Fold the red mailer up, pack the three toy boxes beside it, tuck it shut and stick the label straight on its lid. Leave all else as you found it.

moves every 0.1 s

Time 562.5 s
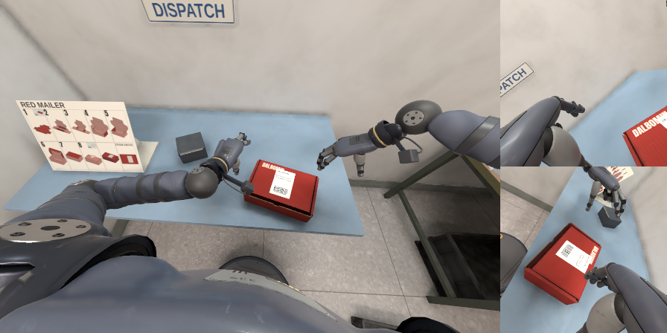C555 R572609326513599490407515533096t515488623i521606624m504606625r487606621l473603603e630544260 L492611341518587547471550418096t515512623i524396625m506394625r490460566l479461559e396597295

R501500500
hold
hold
hold
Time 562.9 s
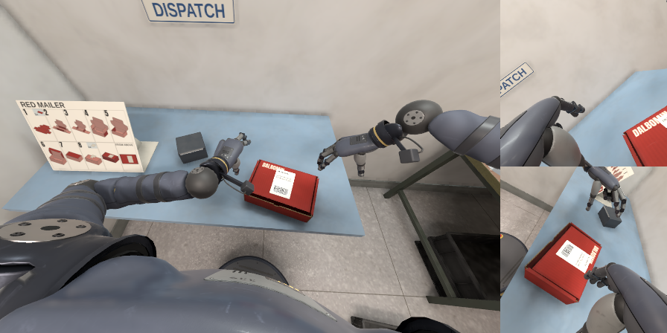C555 R572609326513599490407516533096t515488623i521606624m504606625r487606621l473603603e630544260 L492611341518587547471550418096t515512623i524396625m506394625r490460566l479461559e396597295

hold
hold
hold
hold
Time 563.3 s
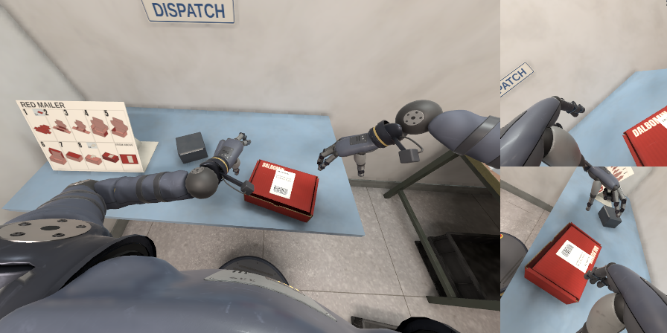C555 R572609326513599490407516533096t515488623i521606624m504606625r487606621l473603603e630544260 L492611341518587547471550418096t515512623i524396625m506394625r490460566l479461559e396597295

hold
hold
hold
hold
